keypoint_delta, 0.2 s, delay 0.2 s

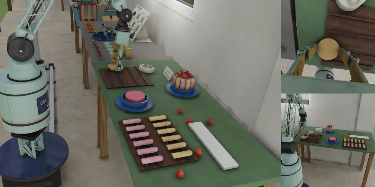R -116 704 1696, -12 99 -4, 31 0 -95, 102. Base. Camera 743, 3 47 88, 100 -7 0

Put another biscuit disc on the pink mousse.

R500467496501500496498500504
